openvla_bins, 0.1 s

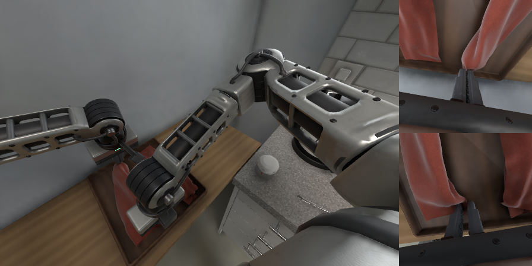R -101 219 389, -12 67 73, 70 -46 55, 10. L -256 81 468, -30 54 79, -70 43 -56, 2. Base. Head -22 45. Camera 449, 0 -71 -71

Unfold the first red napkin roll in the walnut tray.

128 128 128 128 128 128 17 128 128 128 128 128 128 6 128 128 128 128 128
